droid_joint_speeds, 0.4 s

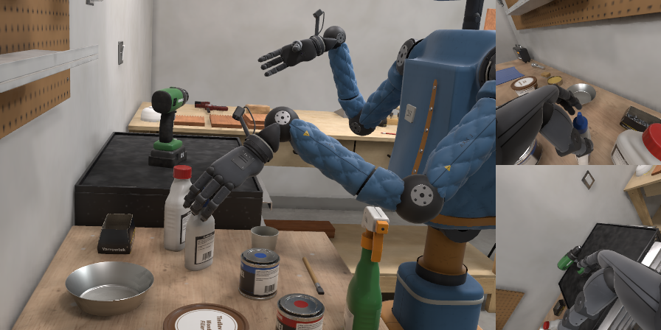R joints 12 41 39 136 72 -90 105, 420 -367 410, 56 81 -18, 70 -58 -43, 96, tips 17 -13 122, 29 106 124, 6 107 125, -18 107 121. L joints 39 13 -27 90 -8 -85 93, 648 216 145, 46 -27 -85, -50 -87 0, 60, tips 17 -9 124, 27 -85 125, 6 -85 125, -16 -85 121. Torso joints 467. Camera 688 1230 479, -12 -96 -25, -99 11 7

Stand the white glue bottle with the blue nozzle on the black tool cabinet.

[0.00, 0.00, 0.00, 0.00, 0.00, 0.00, 0.00, 0.00, 0.000, 0.000, 0.000, 0.000, 0.000, 0.000, 0.000, 0.000, 0.000, 0.000, 0.000, 0.000, 0.00, 0.00, 0.00, 0.00, 0.00, 0.00, 0.00, 0.49, 0.000, -0.016, 0.000, -0.001, 0.017, 0.000, 0.000, 0.018, 0.000, 0.002, 0.017, 0.000, 0.000]
